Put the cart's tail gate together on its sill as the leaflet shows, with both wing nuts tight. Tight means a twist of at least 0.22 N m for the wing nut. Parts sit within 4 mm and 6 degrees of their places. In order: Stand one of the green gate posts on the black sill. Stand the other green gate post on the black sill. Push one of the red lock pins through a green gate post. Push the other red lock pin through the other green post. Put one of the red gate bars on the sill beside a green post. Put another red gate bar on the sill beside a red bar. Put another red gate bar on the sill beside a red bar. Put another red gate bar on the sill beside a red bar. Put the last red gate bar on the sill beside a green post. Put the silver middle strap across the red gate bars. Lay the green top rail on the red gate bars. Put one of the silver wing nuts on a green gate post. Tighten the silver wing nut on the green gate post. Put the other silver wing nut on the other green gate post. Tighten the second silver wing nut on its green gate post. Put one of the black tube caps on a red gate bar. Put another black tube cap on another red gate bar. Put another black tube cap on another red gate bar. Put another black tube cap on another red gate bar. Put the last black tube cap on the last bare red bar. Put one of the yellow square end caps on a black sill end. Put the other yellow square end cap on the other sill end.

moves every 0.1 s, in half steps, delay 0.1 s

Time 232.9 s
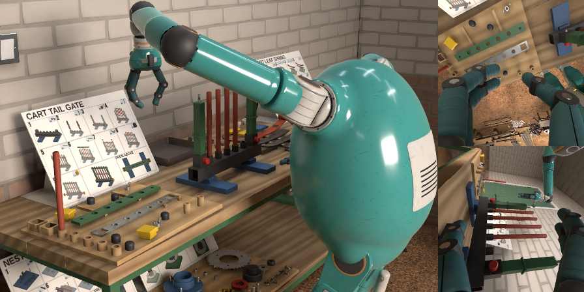C516 R558641749425479437528404498126t500425646i512574647m488574647e632588803 L448592675500600501586499552031t500525646i512476646m488476647e478547608

L434516426500484500500
L435526424497482500500
L437512423499482502500
L437512425500482500500
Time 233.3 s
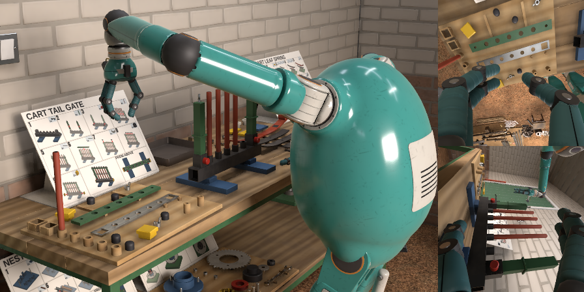C516 R558641749425479437528404499126t500425646i512574647m488574647e632588803 L434596659501600500578499562031t500525646i512476646m488476647e479550601

L436518427500482500500
L433518427499482502500e496508499
L431518426499482502500
L437516428499484502500
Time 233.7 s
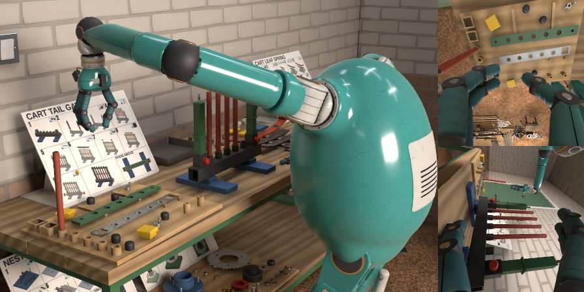C516 R558641749425479438528404498126t500425646i512574647m488574647e632588803 L419600642501600501569499572031t500525646i512476646m488476647e479553599

L442508429500486503500
L450510438499488502500
L456510449499490502500
L466510459
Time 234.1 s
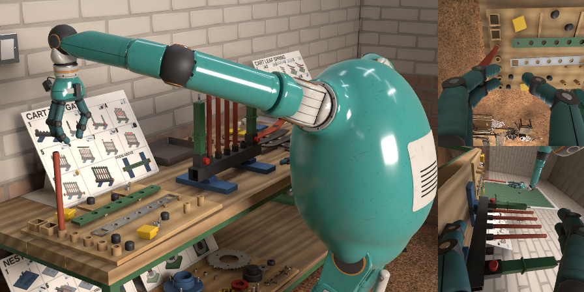C516 R558641749425479437528404498126t500425646i512574647m488574647e632588803 L407603627500600501560499580031t500525646i512476646m488476647e476556603

L474512469500498500500
L482512478
L490512487
L495508493
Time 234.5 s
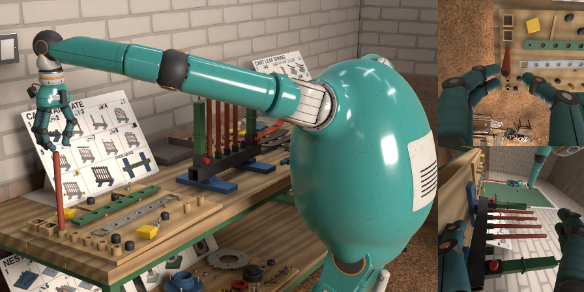C516 R558641749425479437528404498126t500425646i512574647m488574647e632588803 L401605620501600501558499581031t500525646i512476646m488476647e473559608

L498506496
hold
hold
hold
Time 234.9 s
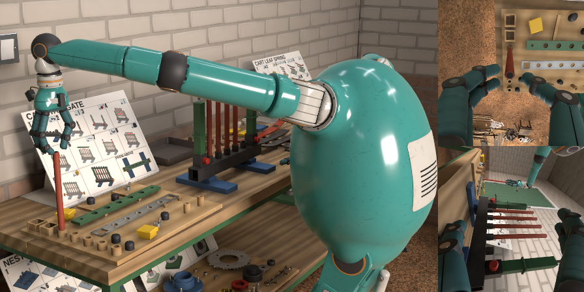C516 R558641749425479437528404498126t500425646i512574647m488574647e632588803 L400606619500600501558499581031t500525646i512476646m488476647e473560608

L502502501m500501500
L503506500t500499500
L501510498499498502500i500501500
L501512498i500499500
L503512500t500499500i500502500m500501500
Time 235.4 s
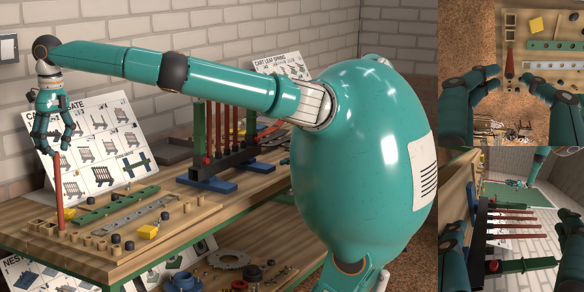C516 R558641749425479437528404498126t500425646i512574647m488574647e632588803 L400608618500600500558500582030t500524646i512476646m488477647e473560606

L502510501
L500506500
L499504502
hold
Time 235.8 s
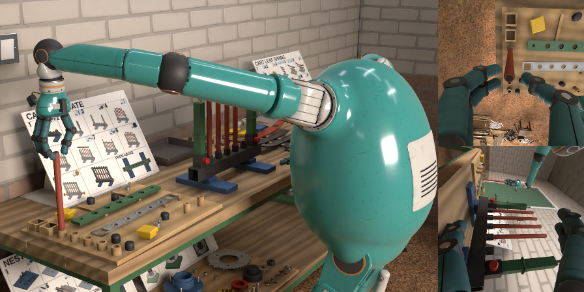C516 R558641749425479437528404498126t500425646i512574647m488574647e632588803 L401610618500600500558500582028t500523646i512478646m488478647e474561605

hold
hold
L501510498t500497499i500501500m500502499
L501518498t500492498i500505499m500506499
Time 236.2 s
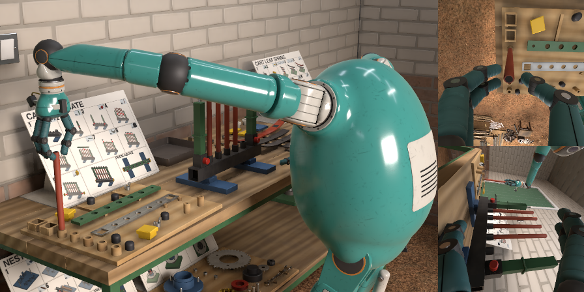C516 R558641749425479437528404498126t500425646i512574647m488574647e632588803 L400610619500600500558500582028t500523646i512478646m488478647e474561605

Lt500495500i500504500m500505500
L498504499t500496500i500504500
L500500500t500497501i500503501m500504501
Lt500496500i500504500m500504500
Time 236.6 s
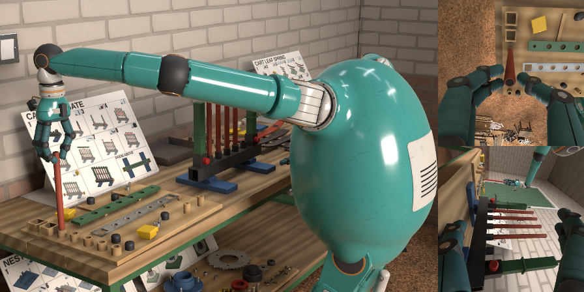C516 R558641749425479437528404498126t500425646i512574647m488574647e632588803 L400612618500600500558500582017t500517645i512482646m488483646e474561604

Lt500496500i500504500m500505500
Lt500496500i500505500m500505500
Lt500496500i500505500m500505500
Lt500501500i500502500m500505500
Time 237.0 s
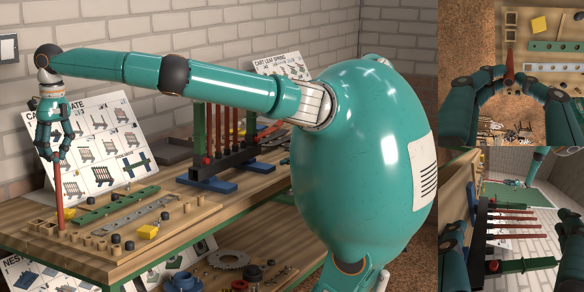C516 R558641749425479437528404498126t500425646i512574647m488574647e632588803 L401612618500600500558500582009t500513645i512486647m488488647e474561604

Lt500496499i500503499m500503499
Lt500488494i500509496m500508496
Lt500480490i500514493m500513493
Lt500480489i500516493m500514493
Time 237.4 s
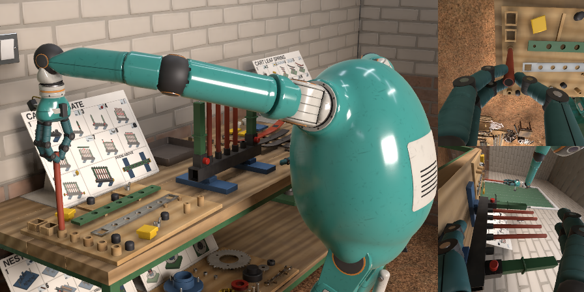C516 R558641749425479437528404498126t500425646i512574647m488574647e632588803 L401612618500600500558500582005t500511645i512488646m488490646e474561604

Lt500481490
L500494500
L500490500
L499484502t500482491
L498480499
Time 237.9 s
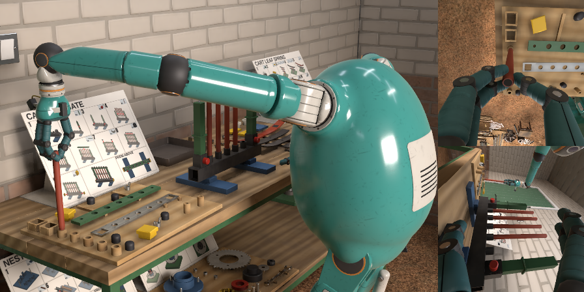C516 R558641749425479437528404498126t500425646i512574647m488574647e632588803 L401612618500600500558500582003t500510644i512489646m488491646e474561604

L498472499
L502468501498500499500
L504464508498502499500
L510462516500504500500
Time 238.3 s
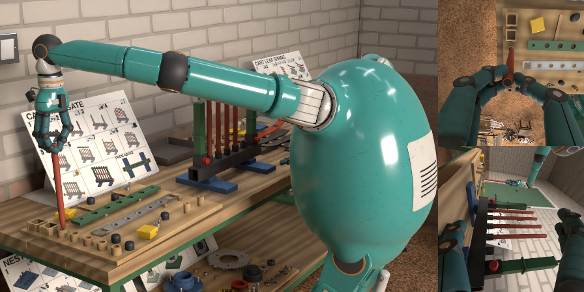C516 R558641749425479437528404498126t500425646i512574647m488574647e632588803 L400606618500600500558500582003t500510644i512488646m488491646e473560607

L525468533500508500500
L538476549500512500500e520472472
L546484563500516500500
L550486572500518500500i500517492
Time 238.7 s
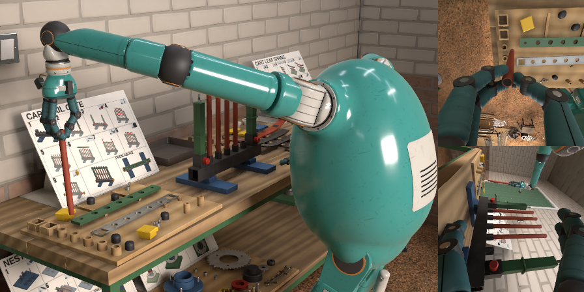C516 R558641749425479437528404498126t500425646i512574647m488574647e632588803 L405599625500600499562501578003t500510644i512488646m488491645e476555605

L549490573500518497500
L549484573501518498500
L550484572501518498500
L553486569500518500500
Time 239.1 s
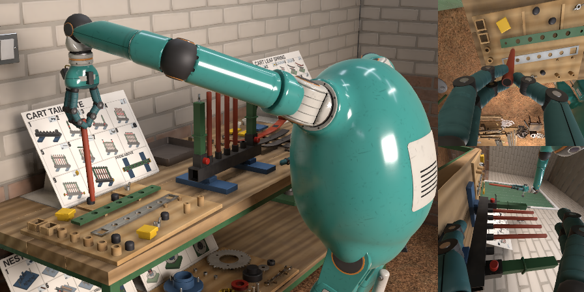C516 R558641749425479437528404499126t500425646i512574647m488574647e632588803 L416596641500600499573501569002t500510644i512488646m488492645e478552602

L553488571500520500500m500510495
L550488574501520498500
L555490575501522498500e499484523
L559490576500526500500
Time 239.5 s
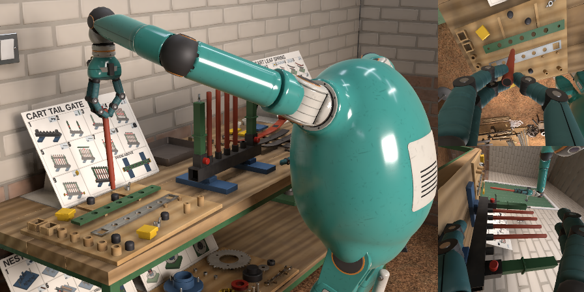C516 R558641749425479437528404498126t500425646i512574647m488574647e632588803 L427594656500600499582501558002t500510644i512488646m488493645e478550604

L561488578499528502500
L559490579499528502500
L561486580502528501500
L561484578502528501500e500480544
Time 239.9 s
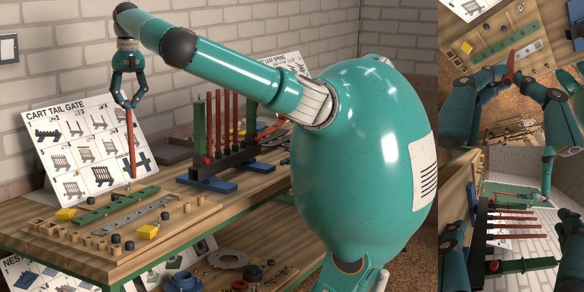C516 R558641749425479437528404499126t500425646i512574647m488574647e632588803 L440592674498600498592502540002t500509644i512488646m488493645e478547611

L559484576499530502500
L559486576499530502500
L558490581502530501500
L552494576502526501500m500509496
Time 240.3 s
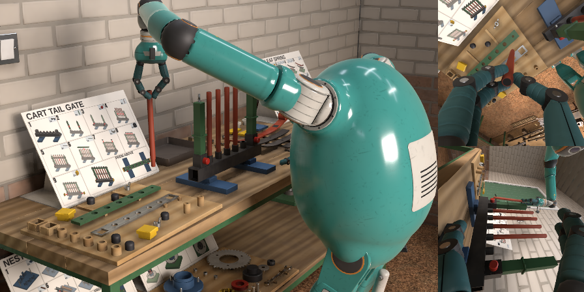C516 R558641749425479437528404498126t500425646i512574647m488574647e632588803 L453589691497600499598504518002t500509644i512488646m488493645e478543621

L532496546500516500500
L511498514500506500500
hold
hold
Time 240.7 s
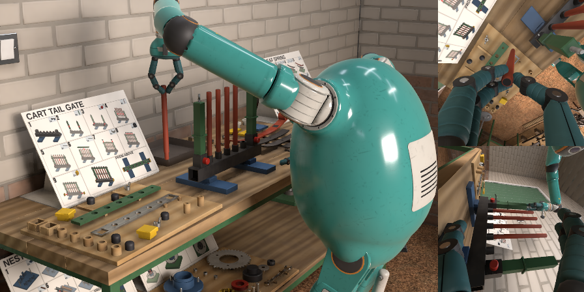C516 R558641749425479437528404499126t500425646i512574647m488574647e632588803 L460588702496600499600504505002t500509644i512488646m488493645e478542630

hold
Li500518491m500509497
L512496517500506500500
L536492545500516503500e508486538
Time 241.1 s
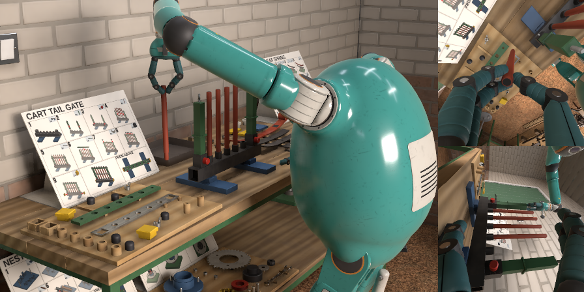C516 R558641749425479437528404498126t500425646i512574647m488574647e632588803 L460588701496600500600504505002t500509644i512488646m488493645e478542629

L555492568500522503500
L560496575499518502500
L556494574500512500500
L554498570
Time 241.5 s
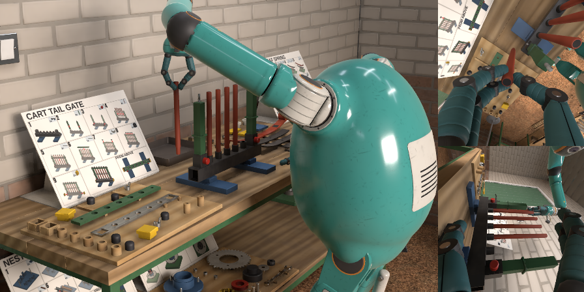C516 R558641749425479438528404498126t500425646i512574647m488574647e632588803 L470587714494600500600505492002t500509644i512488646m488493645e480540640

L555498568e527490566
L557496570502500501500
L557496570
L557500567
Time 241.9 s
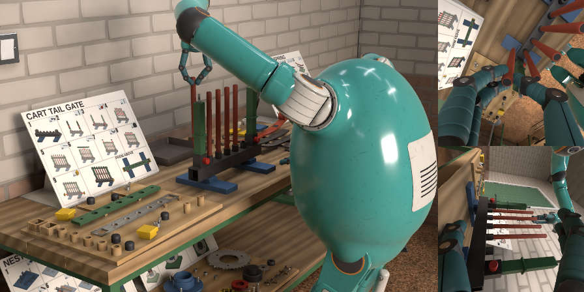C516 R558641749425479437528404498126t500425646i512574647m488574647e632587803 L482586729494600500599506490001t500509644i512488646m488493645e485538655

L552498566
L550500569
L550502572
L553502571
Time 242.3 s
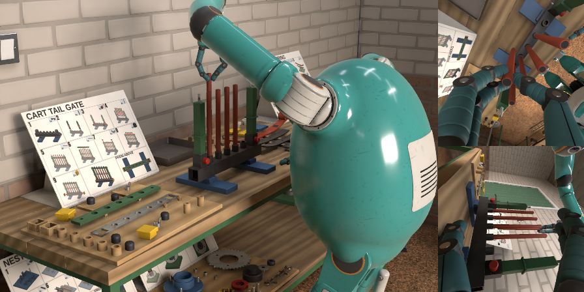C516 R558641749425479437528404498126t500425646i512574647m488574647e632588803 L494586744494600500599506490001t500509644i512488646m488493645e493539671

L554500570
L553500571
L550498559
L547496538
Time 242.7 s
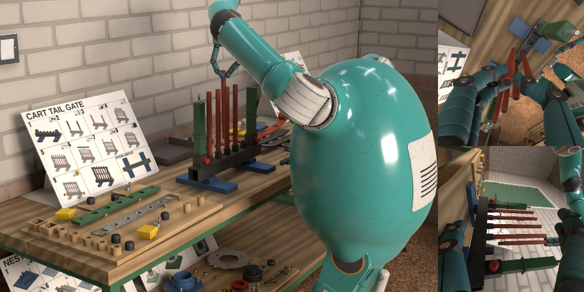C516 R558641749425479437528404498126t500425646i512574647m488574647e632588803 L505586760495600500599505490001t500509644i512488646m488493645e507543687

L543494514
L539494496
L536496488
L531498487e497480487
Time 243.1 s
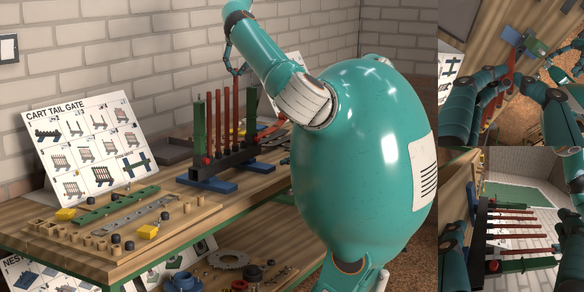C516 R558641749425479437528404498126t500425646i512574647m488574647e632588803 L515586764494600500599506490001t500509644i512488646m488493645e514543691

L523500491
L513504493
L505508497
L500504497
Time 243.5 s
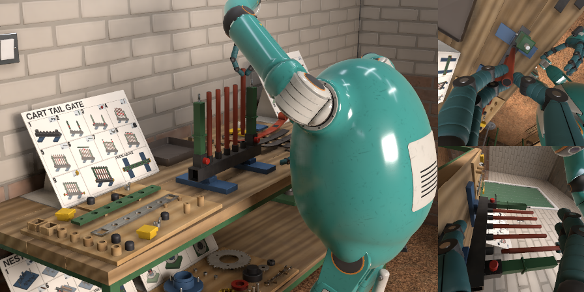C516 R558641749425479437528404498126t500425646i512574647m488574647e632588803 L520586762494600500599506490001t500509644i512488646m488493645e514540689

hold
L500500500
Li500519491m500508497
hold
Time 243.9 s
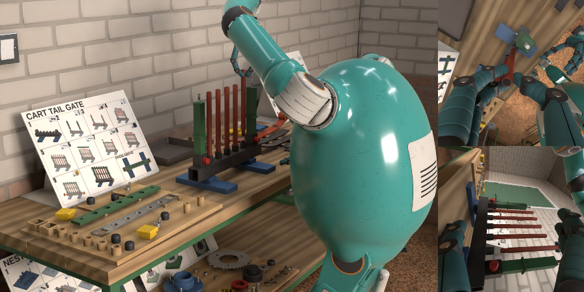C516 R558641749425479437528404498126t500425646i512574647m488574647e632588803 L520586762494600500599506490001t500509644i512488646m488493645e513540689

hold
L501502498
L500504497
L500504497
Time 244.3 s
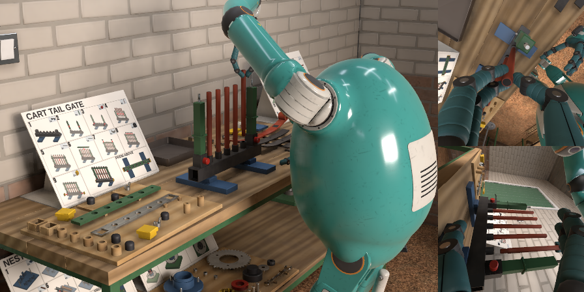C516 R558641749425479437528404498126t500425646i512574647m488574647e632588803 L520587762494600500599506490001t500509644i512488646m488493646e513540689

L500504497
L503506497
L503506497
L501506496502500501500
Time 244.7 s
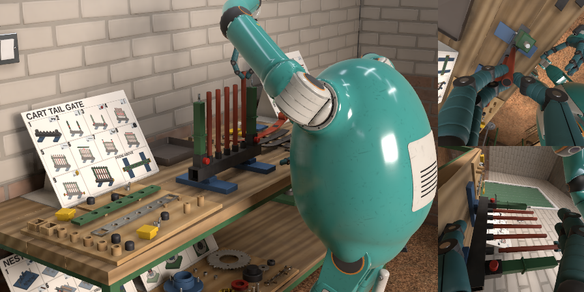C516 R558641749425479437528404498126t500425646i512574647m488574647e632588803 L521588761494600500599506490001t500509644i512488646m488493646e512541688

L500504497
L500504497
hold
hold
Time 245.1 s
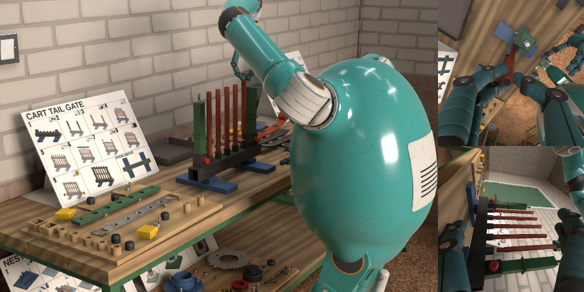C516 R558641749425479437528404498126t500425646i512574647m488574647e632588803 L521589761494600501599506490001t500509644i512488646m488493646e510540687

L500500500
hold
hold
L500500500
L500502500
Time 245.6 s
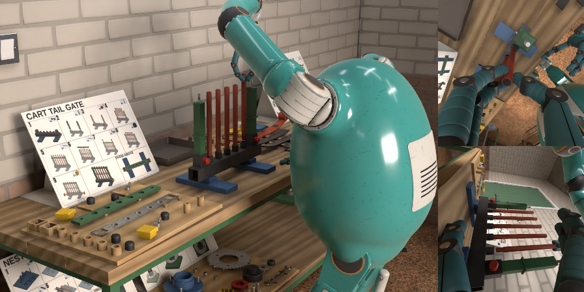C516 R558641749425479437528404498126t500425646i512574647m488574647e632588803 L521590761494600501599506490001t500509644i512488646m488493646e510540687

L499504502
L499504502
L499502502
L500502500
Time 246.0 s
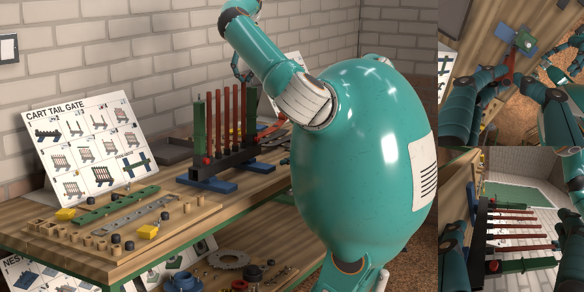C516 R558641749425479437528404498126t500425646i512574647m488574647e632588803 L520590761494600501599506490001t500509644i512488646m488493646e510541687

hold
L500500500
hold
Lt500483492i500520490
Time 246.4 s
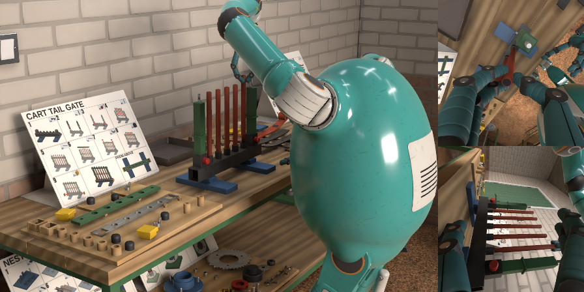C516 R558641749425479437528404498126t500425646i512574647m488574647e632588803 L520591761494600501599506490001t500509644i512488646m488493646e510541687

hold
L500500500
L499504502
L499506502
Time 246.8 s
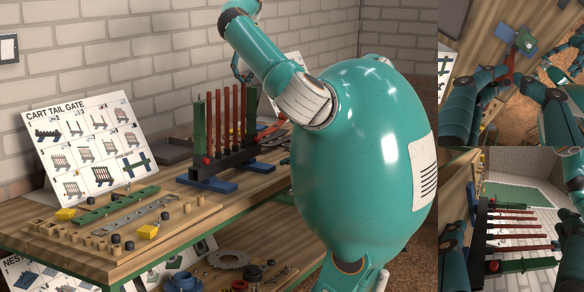C516 R558641749425479437528404498126t500425646i512574647m488574647e632588803 L520591761494600501599506490001t500509644i512488646m488493646e510541687

L500506500
L500508500
L499510502
L500500500
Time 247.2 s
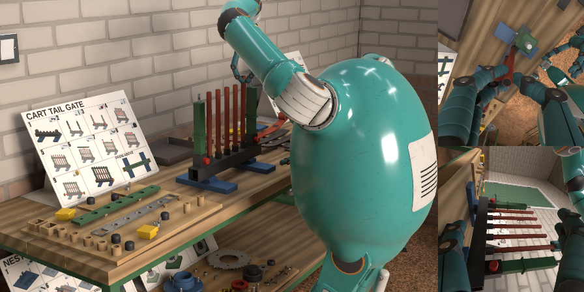C516 R558641749425479437528404498126t500425646i512574647m488574647e632588803 L520591761494600501599507490001t500509644i512488646m488493646e510541687

hold
L500500500
hold
hold
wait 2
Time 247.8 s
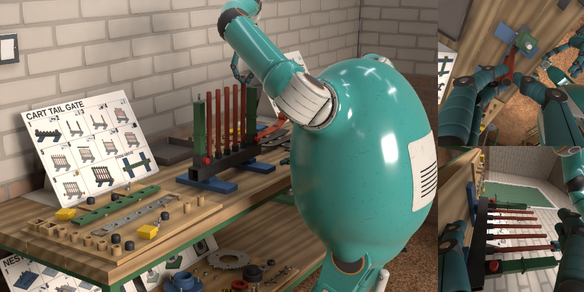C516 R558641749425479437528404498126t500425646i512574647m488574647e632588803 L520591761494600501599506490001t500509644i512488646m488494646e510541688

hold
hold
L501500498
hold
L503500500
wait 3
L498496499
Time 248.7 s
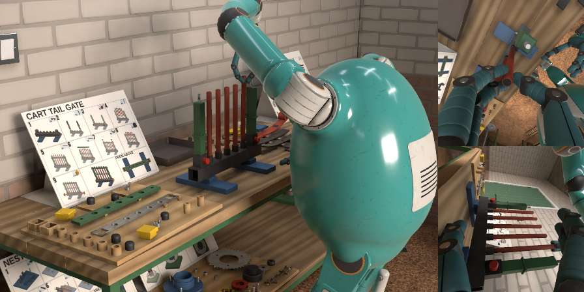C516 R558641749425479437528404498126t500425646i512574647m488574647e632588803 L521591761494600501599506490001t500509644i512488646m488494646e510541687

L498492499
L497490500
L499490502
hold
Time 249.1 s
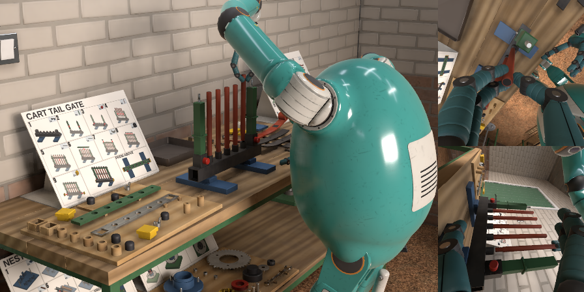C516 R558641749425479437528404498126t500425646i512574647m488574647e632588803 L520590761494600501599506490001t500509644i512488646m488494646e510541687

L502500501
L500504500
L500506500m500507497
L500504500
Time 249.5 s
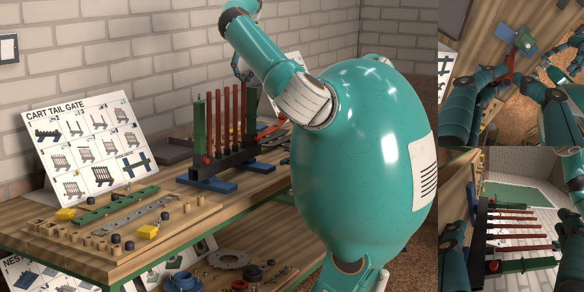C516 R558641749425479437528404498126t500425646i512574647m488574647e632588803 L520590761494600501599506490001t500509644i512488646m488494646e510541688

hold
hold
hold
L501500498
hold
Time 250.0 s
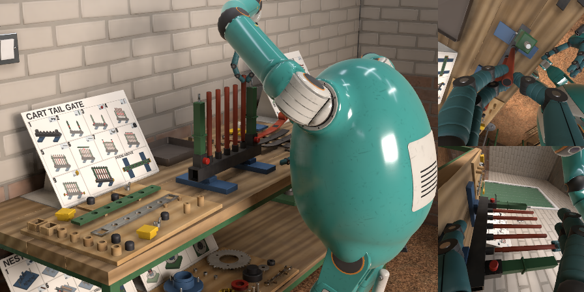C516 R558641749425479437528404498126t500425646i512574647m488574647e632588803 L521590761494600501599506490001t500509644i512488646m488493646e510541688

hold
L502502501
L503502500
L503502500
hold
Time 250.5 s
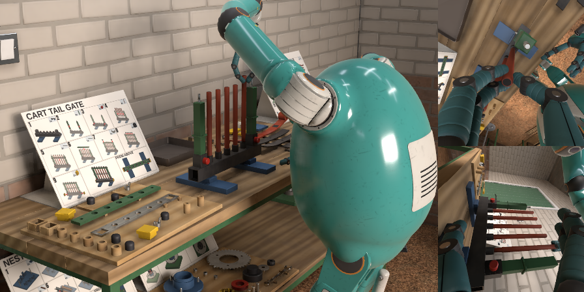C516 R558641749425479437528404498126t500425646i512574647m488574647e632588803 L521591761494600501599506490001t500509644i512488646m488493646e510541688

hold
hold
hold
hold
L500500503
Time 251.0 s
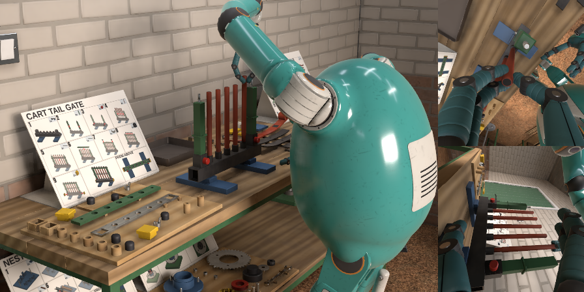C516 R558641749425479437528404498126t500425646i512574647m488574647e632588803 L521591761494600501599506490001t500509644i512488646m488493646e510541688

hold
L500502500
hold
L501502498
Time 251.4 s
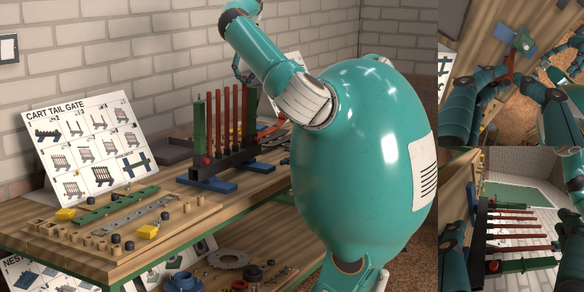C516 R558641749425479437528404498126t500425646i512574647m488574647e632588803 L521591761494600501599506490001t500509644i512488646m488493646e510541688

L501504498
L500506500
L499508502
L499510502
